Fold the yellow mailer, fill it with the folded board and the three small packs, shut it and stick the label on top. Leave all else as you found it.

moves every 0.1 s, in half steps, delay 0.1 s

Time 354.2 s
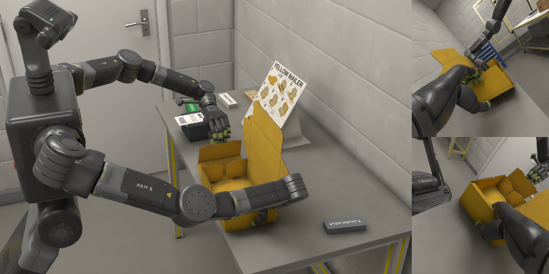C531 R533745529496600503435495576001t522554617i521574627m502565626r485558626l470593608e487686479 L504722612515583446476556580058t515490624i521417625m504417625r488417622l472414610e426662649

L511522469485500495500
L511522467486500497500
L511522467488500497500
L511520467490500497500
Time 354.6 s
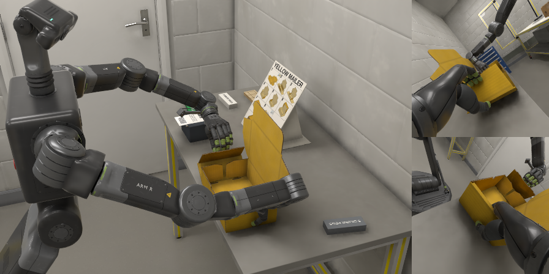C531 R533745529496600503435495576001t522554617i521574627m502565626r485558625l470593608e487686479 L506726605518577438478564573058t515490624i521417625m504417625r488417622l472414610e428669645

L511516469
L509510473
L508506481502500500500
L505504489
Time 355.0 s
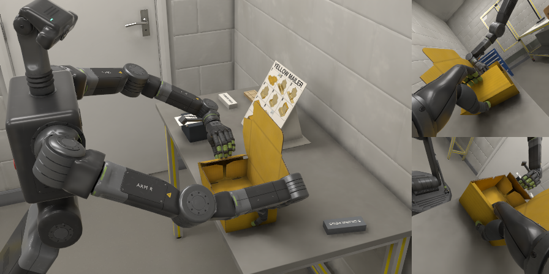C531 R533745529496600503435495576001t522554617i521574627m502565626r485558625l470593608e487686479 L507729599519574436479567571058t515490624i521417625m504417625r488417622l472414610e430673642

hold
hold
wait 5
L502500498502500502500
L504500496504500504500m499500500
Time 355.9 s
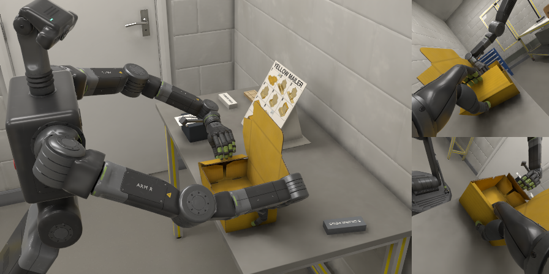C531 R533745529496600503435495576001t522554617i521574627m502565626r485558625l470593608e487686479 L508729598519575436479566572058t515490624i521417625m504416625r488417622l472414610e430673642

L505498487508500503500
L508496481512498503500
L509494473516498504500
L511494467521500506500
